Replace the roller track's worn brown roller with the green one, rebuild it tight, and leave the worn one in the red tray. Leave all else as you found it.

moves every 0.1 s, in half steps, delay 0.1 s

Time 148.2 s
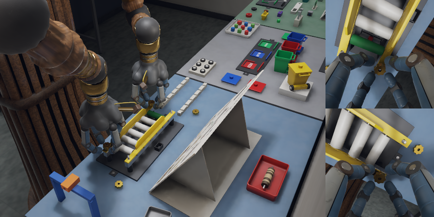C539 R451686438500600500440500420031t500475679i526500679m500526679r474500679e446545362 L486686492500600500432500427030t500524679i525500679m500475679r473500679e467647589

R498500500500446500500t500506500i495500500m500495500r505500500e500502502 L498500500500448498500t500494500i495500500m500506500r506500500
Rt500505500i495500500m500495500r505500500 Lt500494500i495500500m500506500r506500500
Rt500500499i495500500m500495500r505500500 L498500500500498500500t500499500i495500500m500502500r506500500
Rt500499499i495500500m500495500r505500500 Lt500497499i499500499m500504498r502500499
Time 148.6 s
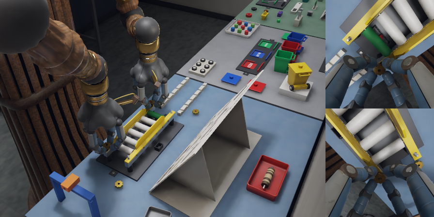C539 R451686438500600500461500408023t500479680i521500679m500521679r479500679e446545362 L486686491500600500451500413022t500520680i521500680m500478681r479500680e464647588

Rt500505498i496500498m500495498r504500498 Lt500493496i492500495m500510494r508501495
R498500500500508500500t500511496i489500493m500489493r511500493 L498500500500510500500t500488494i486500492m500517491r514501492
R498500500500546500500t500515493i483500489m500483489r517501489 L498500500500548500500t500485492i482500490m500521489r519500490
R498500500500588500500t500513494i484500491m500485491r516501491 L498498502500588500500r518500490e544492508
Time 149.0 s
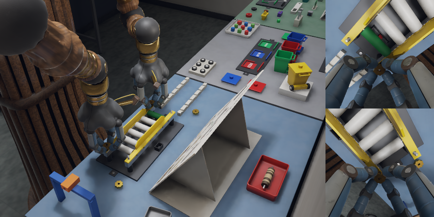C539 R451686438500600500440500420019t500481679i520500678m501519678r481501678e442548360 L486686491500600500430500428019t500518679i519499678m498480679r480501679e467647589

R498498500500606500500m499484491r516499491 L498498502500604500500t500487493
R498498500500608498500t500512494i484501491m499483491e400584464 L498498500500608498500i484502491m502519489r517498490
R498498500500608498500t500513493 L498498502500608500500e574474512
R498498500500608500500i484502491 L498498502500608500500
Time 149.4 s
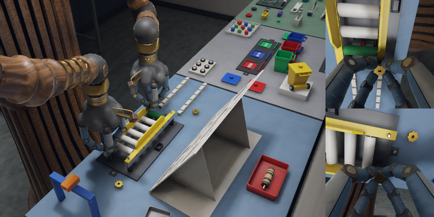C539 R452686438500600501400500492019t500481679i520500678m501519678r481501678e420566352 L486686491500600500400500503019t500518679i519499678m498480679r480501679e481642592

R498498500498608500500 L500498502500608500500e586462506
R498498500498608500500 L500498502500608500500
R498498500500608500500e406594517 L500498502498608500500i484503492m503519490r517497491
R498498500500606500500 L500498500498608502500
